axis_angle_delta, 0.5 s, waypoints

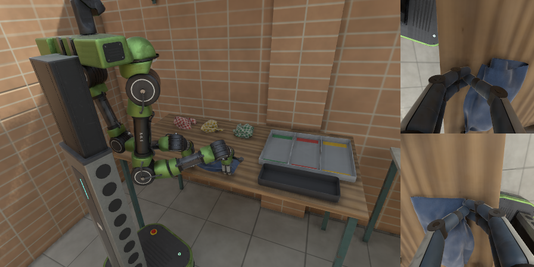R 401 -361 30, 22 6 -97, -94 -27 -22, 0, tips 0 -4 146, 12 5 148, -12 4 147. L 332 -151 30, 22 6 -97, 94 27 23, 0, tips 0 1 143, 12 -2 146, -12 -2 146. Base. Camera -375 -928 771, 63 62 -47, 66 -74 -8

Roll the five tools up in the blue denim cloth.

right position: -0.8 -0.2 -0.2; gripper: 2.4; thumb: 0.0 -1.7 -0.1; index: 0.0 1.5 -0.2; middle: 0.0 1.6 -0.1
left position: 0.0 0.0 0.0; thumb: 0.0 -0.9 -0.4; index: 0.0 0.8 -0.4; middle: 0.0 0.8 -0.4
